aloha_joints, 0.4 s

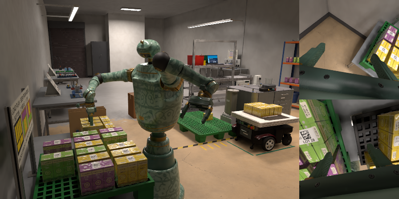R joints 88 56 -101 112 -129 88 45, 434 -262 311, 1 1 -100, -22 -98 -1, 84. L joints 129 26 88 135 55 131 -18, 220 559 514, 74 16 -66, 21 -98 0, 110. Torso joints 323. Base. Camera 983 1283 838, -56 -80 -22, -82 58 0
[2.252, 0.457, 1.536, 2.357, 0.967, 2.287, -0.306, 1.00, 1.532, 0.973, -1.764, 1.951, -2.244, 1.534, 0.793, 0.76, 0.323, 0.000, 0.000, 0.000]

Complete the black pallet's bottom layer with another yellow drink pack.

[2.253, 0.457, 1.536, 2.357, 0.966, 2.287, -0.307, 1.00, 1.536, 0.673, -1.721, 1.768, -2.235, 1.601, 0.867, 0.76, 0.323, 0.000, 0.000, 0.000]
